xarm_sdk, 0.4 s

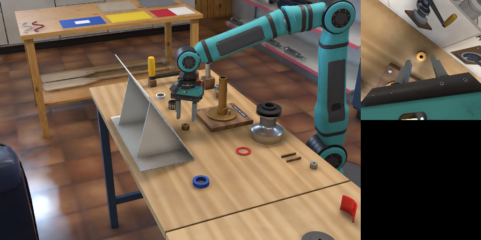R 658 11 872, 5 9 -99, 88 -48 0, 50. Camera 884 1492 1648, -12 -88 -47, -99 15 -2
arm.set_servo_cartesian([658.1, 11.2, 871.6, -180.0, -5.9, 61.0])
arm.set_gripper_position(384)

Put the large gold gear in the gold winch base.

arm.set_servo_cartesian([658.9, 9.6, 847.3, -180.0, -5.9, 61.0])
